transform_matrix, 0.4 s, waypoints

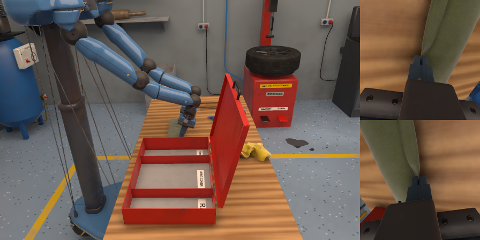R 522 -55 29, -34 -1 -94, 94 1 -34, 2. L 525 94 27, -34 0 -94, -94 -1 34, 2. Base. Camera 638 -1436 834, -8 89 -45, 100 7 -4
right matrix: -0.012 0.940 -0.341 0.522 1.000 0.010 -0.008 -0.055 -0.004 -0.341 -0.940 0.029; gripper: 0.002
left matrix: 0.007 -0.940 -0.340 0.525 -1.000 -0.007 -0.002 0.094 0.000 0.340 -0.941 0.027; gripper: 0.002
base: 0.000 0.000 0.000

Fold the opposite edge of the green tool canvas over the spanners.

right matrix: -0.011 0.940 -0.342 0.522 1.000 0.009 -0.008 -0.054 -0.004 -0.342 -0.940 0.029; gripper: 0.016
left matrix: 0.007 -0.940 -0.340 0.525 -1.000 -0.007 -0.002 0.094 -0.001 0.340 -0.940 0.027; gripper: 0.017
